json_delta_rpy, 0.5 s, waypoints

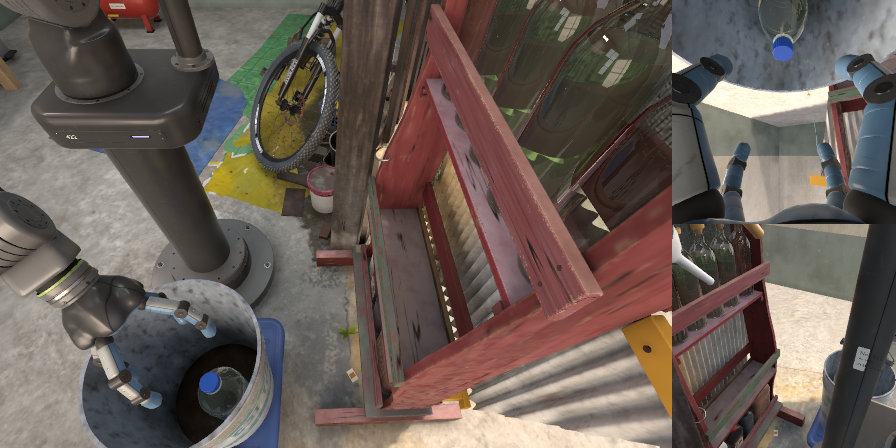R 516 210 279, 31 51 -80, -31 85 42, 128, tips 0 -72 147, 72 0 147, 0 72 146, -72 0 147. Camera 655 445 784, -59 4 -80, 4 100 2

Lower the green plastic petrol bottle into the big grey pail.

{"arm": {"position": {"x": -0.4, "y": -1.1, "z": 5.8}, "rotation": {"roll": 0.2, "pitch": 0.1, "yaw": 0.1}, "thumb": {"thumb_x": 0.0, "thumb_y": 0.5, "thumb_z": -0.1}, "index": {"index_x": -0.3, "index_y": 0.0, "index_z": -0.3}, "middle": {"middle_x": 0.0, "middle_y": 0.9, "middle_z": 0.3}, "ring": {"ring_x": -0.3, "ring_y": 0.0, "ring_z": 0.1}}}
